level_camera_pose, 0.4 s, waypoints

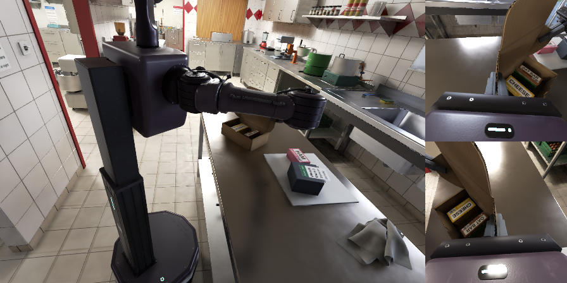R 362 436 946, -3 68 73, 100 0 4, 3. L 193 432 1128, 84 53 -9, -11 0 -99, 3. Base. Camera 604, 5 54 84, 100 -8 0
R590609486497568573600500504003 L548608532584553491489500401003 B500500500

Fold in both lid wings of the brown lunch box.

R589610486512579560598501479006 L548609531580559512515500401004
